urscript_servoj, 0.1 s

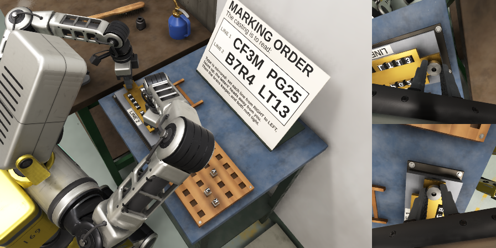R joints 138 16 -132 109 -47 60 142, 383 -69 54, 0 0 -100, -98 -19 0, 24. L joints 108 39 -99 102 -75 90 -161, 435 149 56, -1 -1 -100, 68 73 -1, 24. Torso joints 354. Base. Camera 52 -487 912, 38 37 -85, 67 -74 -2
servoj([2.4147, 0.2829, -2.2951, 1.9009, -0.8285, 1.0417, 2.4845]) # right
rq_move(199) # right
servoj([1.8872, 0.6834, -1.7234, 1.7747, -1.3089, 1.5650, -2.8175]) # left
rq_move(199) # left
set_torso([0.354])
set_base([0.000, 0.000, 0.0000])

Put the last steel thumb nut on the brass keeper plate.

rq_move(255) # right
servoj([1.8880, 0.6857, -1.7221, 1.7730, -1.3086, 1.5653, -2.8215]) # left
rq_move(255) # left
set_base([0.000, 0.000, -0.0003])
